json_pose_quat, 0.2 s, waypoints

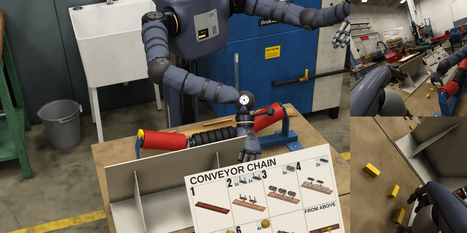R 696 -305 43, -8 -25 -96, 95 -32 0, 30, tips 15 15 124, 15 79 126, 6 43 74, -10 40 66, -22 39 60. L 656 161 336, -9 -62 -78, -50 71 -50, 96, tips 15 12 123, 21 -106 124, 4 -106 125, -13 -107 122, -28 -104 102. Camera 1650 -1204 1079, -71 47 -53, 58 81 -7
{"right": {"position": [0.696, -0.305, 0.043], "rotation": [0.078, 0.804, 0.580, -0.109], "gripper": 0.030, "thumb": [0.015, 0.015, 0.124], "index": [0.015, 0.079, 0.126], "middle": [0.006, 0.043, 0.074], "ring": [-0.010, 0.040, 0.066], "little": [-0.022, 0.039, 0.060]}, "left": {"position": [0.656, 0.161, 0.336], "rotation": [0.128, 0.230, -0.915, 0.306], "gripper": 0.096, "thumb": [0.015, 0.012, 0.123], "index": [0.021, -0.106, 0.124], "middle": [0.004, -0.106, 0.125], "ring": [-0.013, -0.107, 0.122], "little": [-0.028, -0.104, 0.102]}}

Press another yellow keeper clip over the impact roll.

{"right": {"position": [0.694, -0.309, 0.030], "rotation": [0.082, 0.803, 0.579, -0.114], "gripper": 0.032, "index": [0.015, 0.078, 0.126], "ring": [-0.010, 0.040, 0.065], "little": [-0.021, 0.039, 0.059]}, "left": {"position": [0.655, 0.161, 0.336], "rotation": [0.126, 0.231, -0.915, 0.306]}}
